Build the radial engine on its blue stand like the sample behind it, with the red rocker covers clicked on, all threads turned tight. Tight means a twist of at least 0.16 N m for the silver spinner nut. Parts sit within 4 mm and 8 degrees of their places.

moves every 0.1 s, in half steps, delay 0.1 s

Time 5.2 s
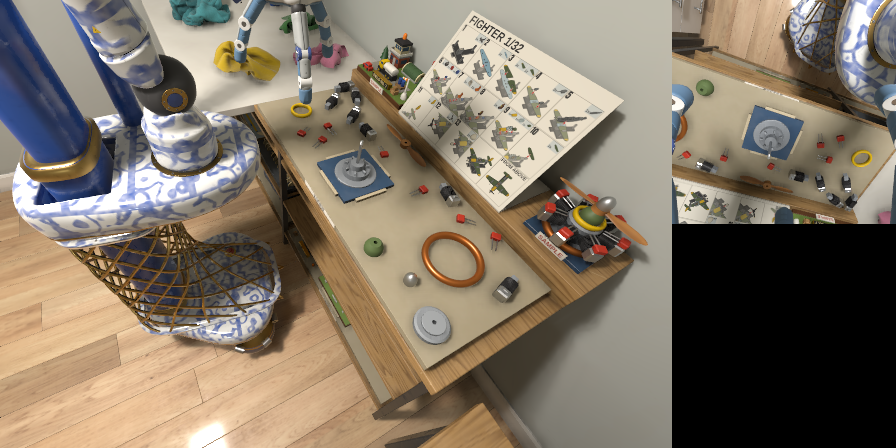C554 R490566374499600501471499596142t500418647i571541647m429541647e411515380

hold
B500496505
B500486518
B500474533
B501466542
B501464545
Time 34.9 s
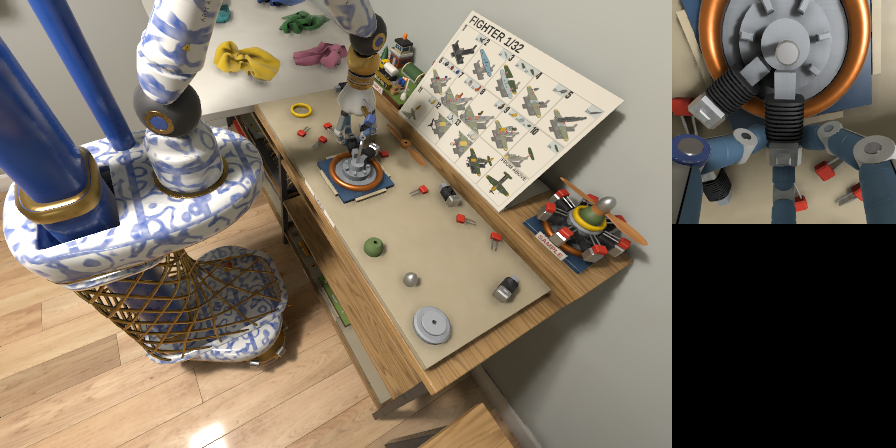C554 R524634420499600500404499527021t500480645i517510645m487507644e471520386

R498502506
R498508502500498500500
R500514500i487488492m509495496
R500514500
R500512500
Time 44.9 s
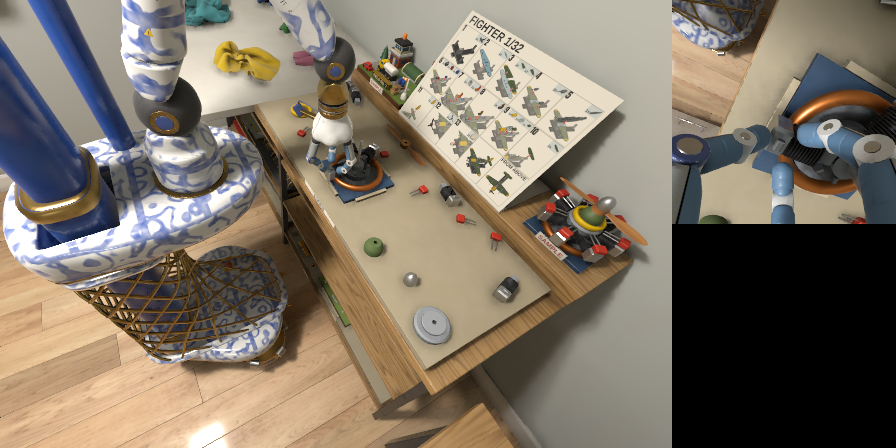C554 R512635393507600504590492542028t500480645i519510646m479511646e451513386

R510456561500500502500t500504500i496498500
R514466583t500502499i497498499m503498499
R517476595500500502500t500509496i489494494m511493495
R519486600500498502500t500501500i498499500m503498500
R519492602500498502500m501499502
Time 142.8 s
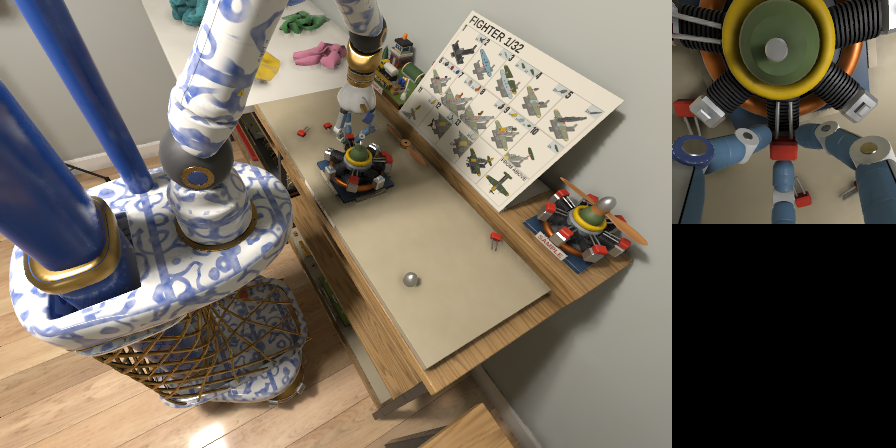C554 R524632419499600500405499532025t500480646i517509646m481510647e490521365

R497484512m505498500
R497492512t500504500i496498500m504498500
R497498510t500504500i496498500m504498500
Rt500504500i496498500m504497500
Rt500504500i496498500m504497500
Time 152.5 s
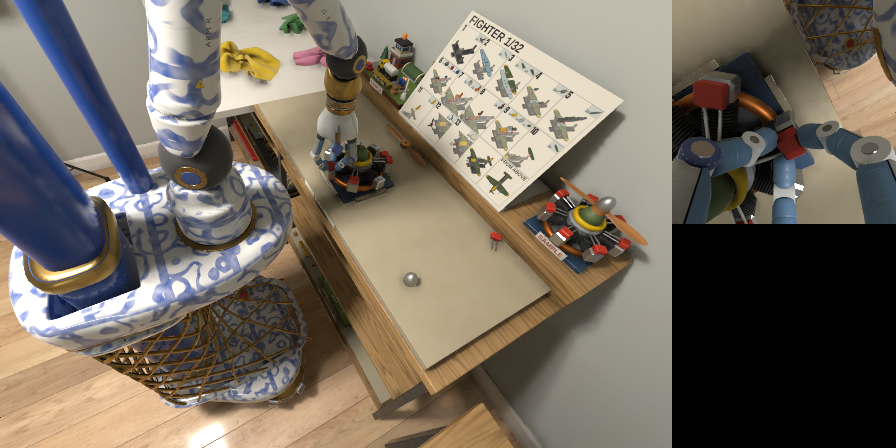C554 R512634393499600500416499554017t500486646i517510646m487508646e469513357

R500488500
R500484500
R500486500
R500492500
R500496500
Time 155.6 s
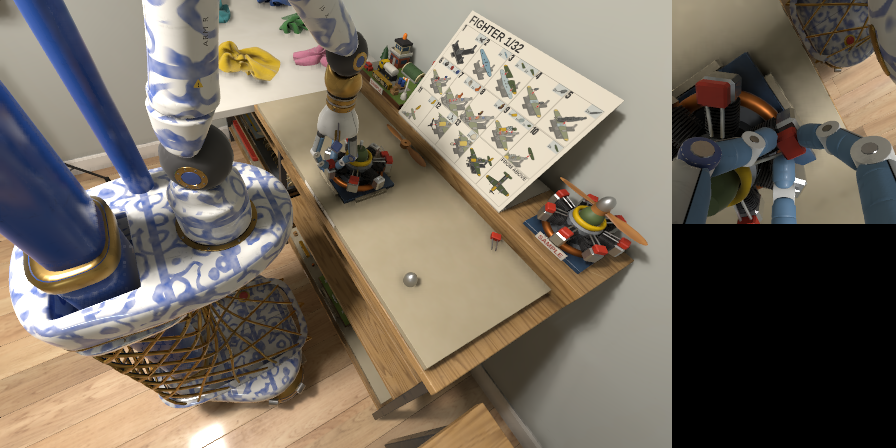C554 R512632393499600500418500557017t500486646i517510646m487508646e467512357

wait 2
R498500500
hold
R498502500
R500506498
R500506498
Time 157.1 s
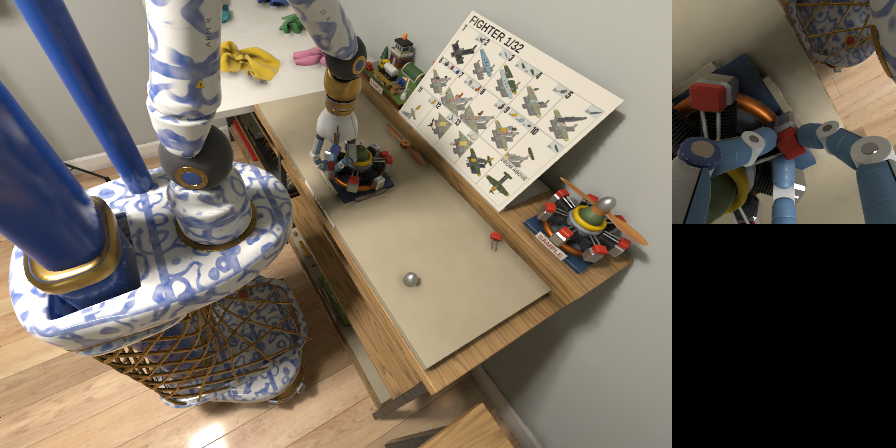C554 R512634393499600500418500557020t500484646i519511647m485508646e468513357

Rt500498500i501501500m499501500
Rt500498500i502501500m498501500
hold
Rt500498500i501500500
Rt500497500i499500500m498501500
R500492500i498499500
R498482500t500502501i497499500m501499501
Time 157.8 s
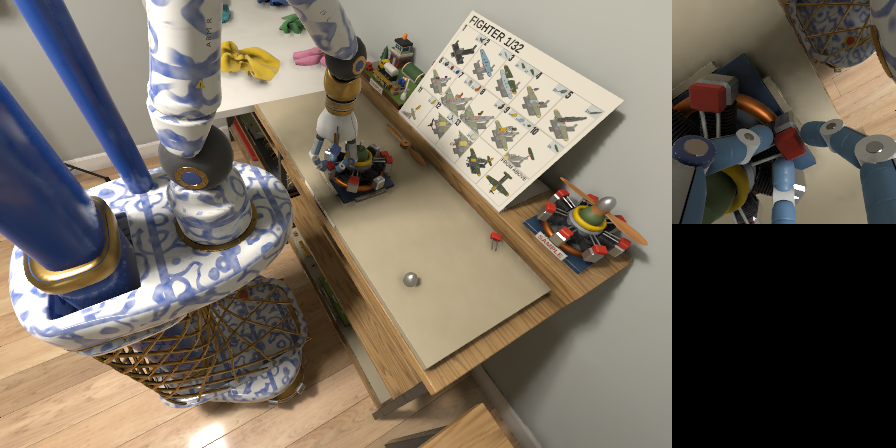C554 R512634393499600500418500557025t500481646i520512647m483509646e468513357

R492480497t500504501i495497500m503499501
R486484495t500504500m504498500
R488490495t500506500i495497500m505498500
R490496495t500506500i495497500m505497500
Rt500505500i495497500
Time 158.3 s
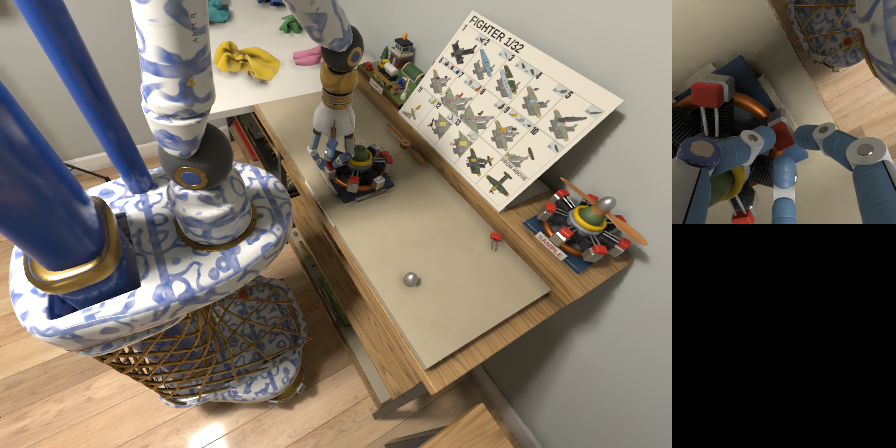C554 R510630392500600500418500557017t500485647i515509647m486508647e462512356

Rt500506500i495497500m505497500
R502504500t500505500i495497500m505497500
R502506502t500505500i495497500m505497500
R506510502t500504500i495497500m505497500
R510514505t500504498i495497497m504497497
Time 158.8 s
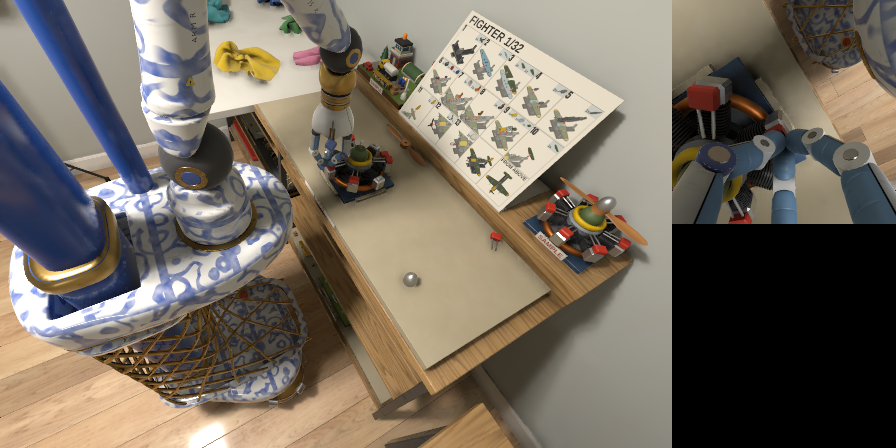C554 R510630392499600500418499557001t500493647i508505647m493505647e462512356

R512518505t500508496i489494493m509493494
R514522505t500512494i484490490m514490491
R514526507t500510495i485491491m512490493
R516532507t500505498i490493495m507492497
R516532507
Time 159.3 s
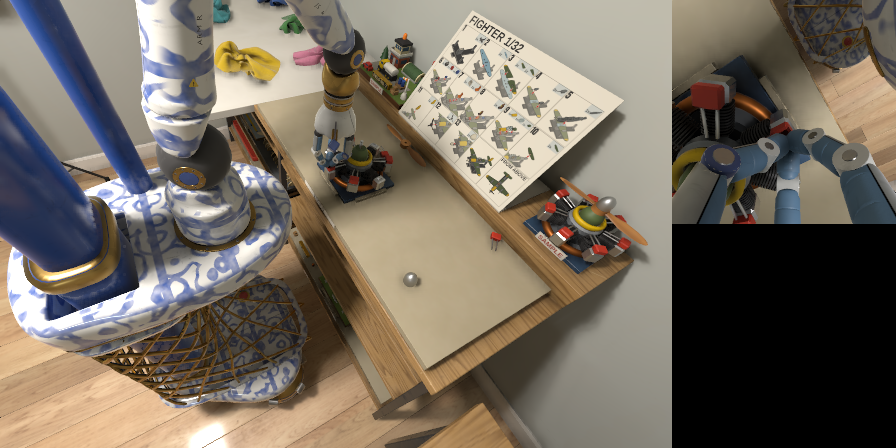C554 R511631393499600500418499557000t500497646i509506648m496507646e466512357

hold
R514532507500500498500
hold
hold
Ri487492494
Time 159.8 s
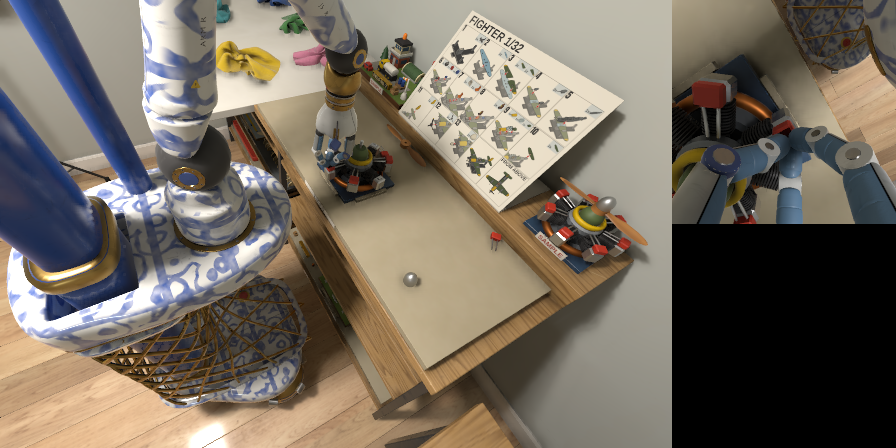C554 R511631393498600499418499557000t500497646i511507648m499507646e468513357

hold
Rt500504499i484491492m503489497
Rt500502500m500489498
hold
Rt500502499
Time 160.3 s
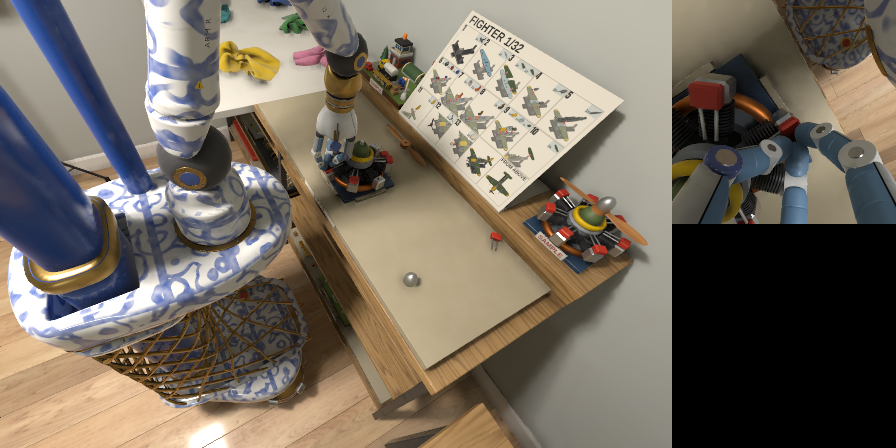C554 R511633393498600499418499557005t500499645i516510651m503510644e469513357

Ri481489491
R510516501
R504506498
R498496496
R490486493
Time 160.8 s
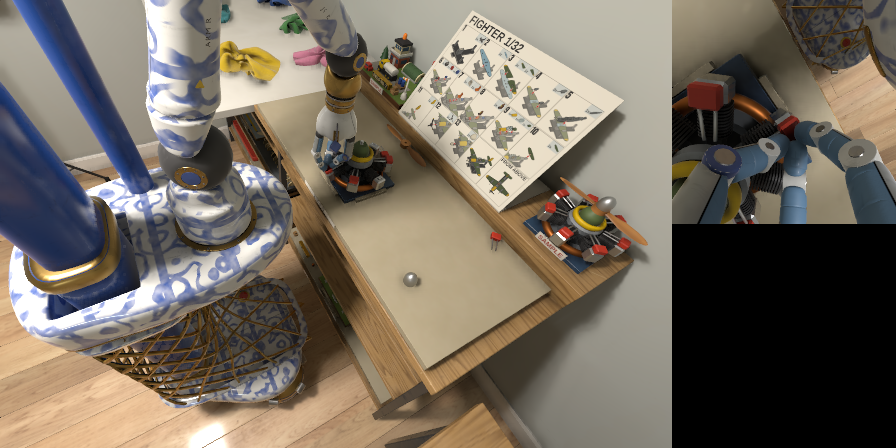C554 R511633393498600499418499557004t500496646i516508651m504508643e468513357

R486478493m500494499
R490472501500502498500t500500498i492498495m496498500
R497470514500508500500t500488500i503505498m486504502
R501476540500520500500t500481500i510509498m480508502
R501486566500534500500t500483501i512509500m482507502
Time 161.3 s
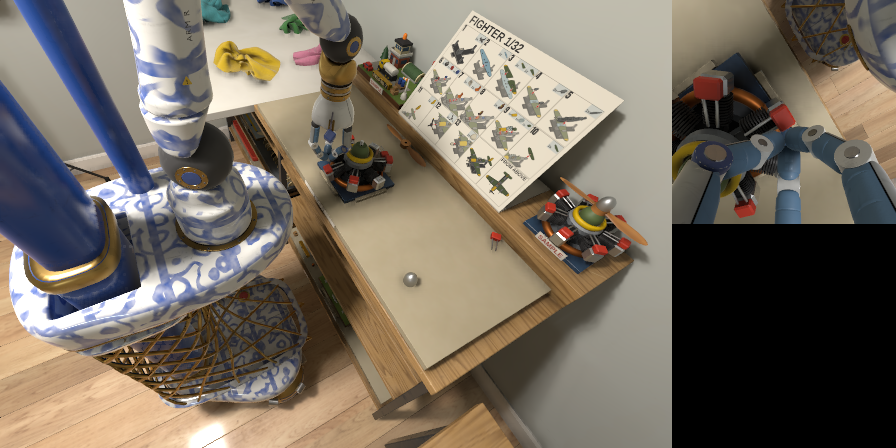C554 R509626395500600499420500561007t500488646i511505646m493507645e460512356

R502500582500550500500t500490500m488504501
R504510586502562500500
R504516585502568500500
R502520578502570500500
R500524576502570498500
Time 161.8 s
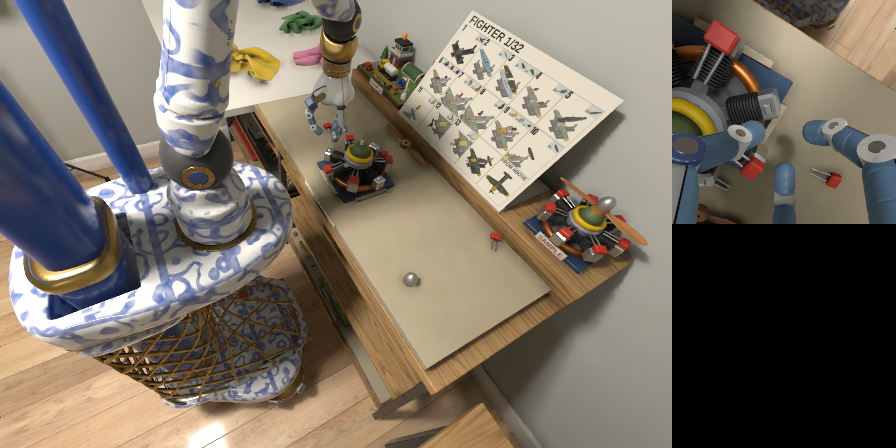C554 R510627417499600499462501592035t500475647i522513647m478513647e474514362

R503524574502572498500
R502528576502572500500
R502532578500568500500
R502536580500560498500
R502538576502550498500
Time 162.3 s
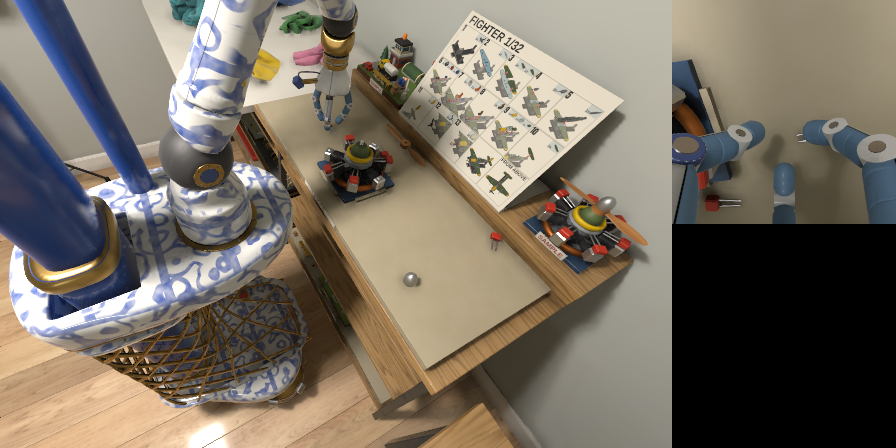C554 R510635438499600498526502597035t500475647i522513647m478513647e486522377

R502532558502534498500
R501526538502518498500
R501514518
R500504504502502500500
R500498500
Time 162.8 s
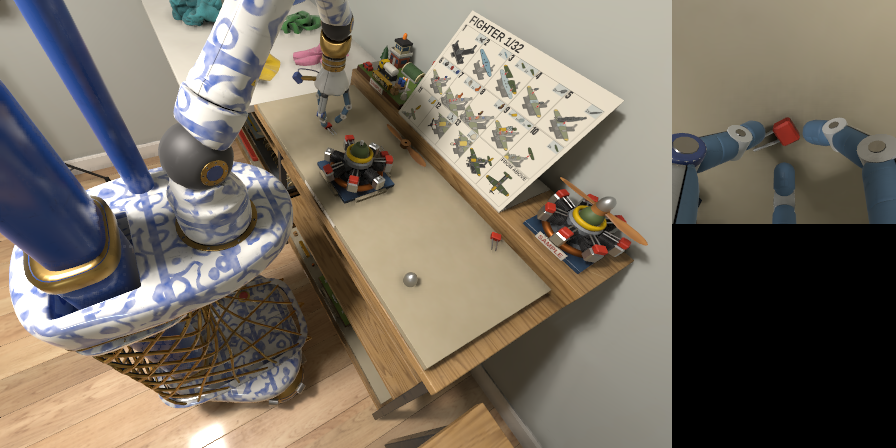C554 R510642450500600499546501589035t500475647i522513647m478513647e490529389

hold
R500502500
R500510498500498500500
R502520498
R502524500
R500522500t500503500i497498500m503498500
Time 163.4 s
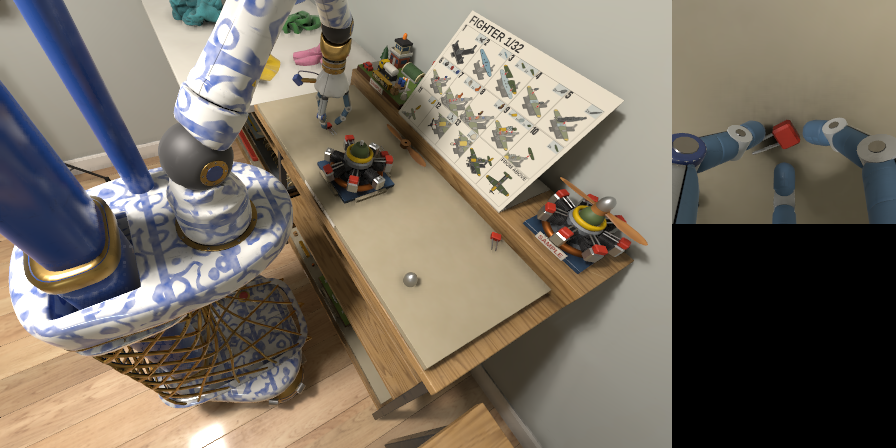C554 R511644449499600499546501589035t500475647i522513647m478513647e491530390

R500514500t500505500i495497500m505497500
Rt500505500i495497500
R500502498t500505500i494497500m505497500
R500504498t500505500i494497499m504497500
Rt500503499i494497498m504497498
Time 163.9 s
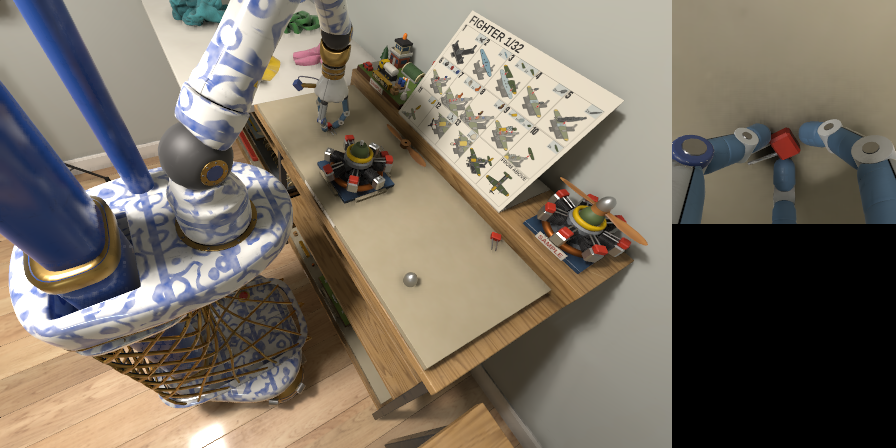C554 R511647450499600500546501589025t500480647i519511648m483510647e492532391

Rt500506498i490495496m508495496
Rt500508496i487492494m512493494
Rt500508496m511494495
R500500498i488493494m510495495
hold
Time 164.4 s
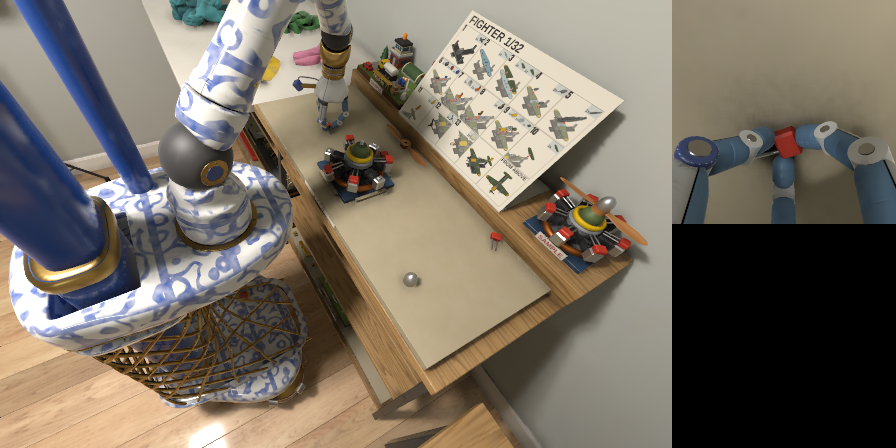C554 R511647450499600500546501589018t500483646i516509647m486508646e492532391

R500498498t500506497i490494495m508496496
R500482498500498500500t500505498i492495496m506497497
R501464492500496500500
R500446472500488500500e489470457
R500434450500476500500
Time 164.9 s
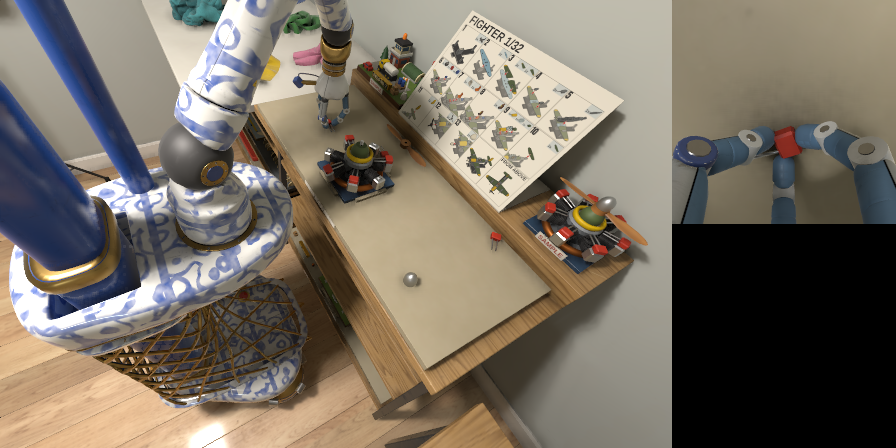C554 R511643449499600499545501589019t500483646i516509647m486508646e490530389

R501436430500466500500
R500446416500460500500t500507497i490494495m508496496
R499458406498456502500i489493495m509496496
R499470402498456502500t500508496i489493494m510495495
R501486404498462502500
